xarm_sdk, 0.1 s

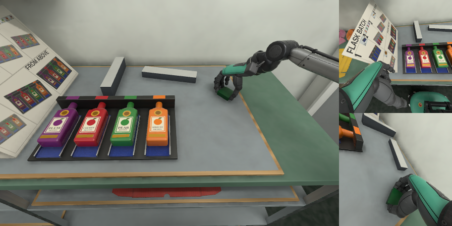R 631 -220 28, 1 2 -100, 78 63 2, 44, tips 15 17 124, 21 76 125, 5 76 125, -13 76 122, -28 73 110. L 307 386 213, -15 -47 -87, -88 -35 33, 59, tips 15 3 125, 15 -96 126, 6 -44 74, -10 -40 66, -21 -39 59. Base. Head -1 35. Camera 158 -2 394, 71 -2 -70, -2 -100 0
right.set_servo_cartesian([631.4, -220.1, 27.6, 178.7, -0.5, 129.1])
right.set_gripper_position(388)
right.move_thumb(15.2, 16.9, 124.3)
right.move_index(21.1, 75.8, 125.3)
right.move_middle(4.6, 75.8, 125.4)
right.move_ring(-12.5, 75.6, 121.5)
right.move_little(-27.5, 72.6, 109.5)
left.set_servo_cartesian([307.0, 385.7, 212.8, 159.1, -20.9, -60.6])
left.set_gripper_position(519)
left.move_thumb(15.0, 3.5, 124.6)
left.move_index(14.8, -96.3, 125.8)
left.move_middle(6.3, -43.9, 74.3)
left.move_ring(-9.6, -40.0, 66.0)
left.move_little(-21.4, -39.2, 59.2)
base.move(0.0, 0.0, 0.0)
head.move(-1.1, 35.4)

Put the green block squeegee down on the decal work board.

right.set_servo_cartesian([631.6, -220.1, 25.3, 178.7, -0.5, 129.1])
right.set_gripper_position(258)
right.move_thumb(16.6, 47.0, 116.3)
right.move_index(21.1, 58.2, 121.6)
right.move_middle(5.0, 67.0, 122.8)
right.move_ring(-12.1, 71.2, 120.9)
right.move_little(-27.5, 72.5, 109.5)
left.set_servo_cartesian([306.9, 385.8, 212.8, 159.1, -20.9, -60.6])
left.set_gripper_position(520)
left.move_thumb(14.9, 3.4, 124.7)
left.move_index(14.9, -96.9, 125.8)
left.move_middle(6.3, -43.9, 74.4)
left.move_ring(-9.6, -40.0, 66.1)
left.move_little(-21.3, -39.2, 58.9)
base.move(-0.1, 0.0, 0.0)
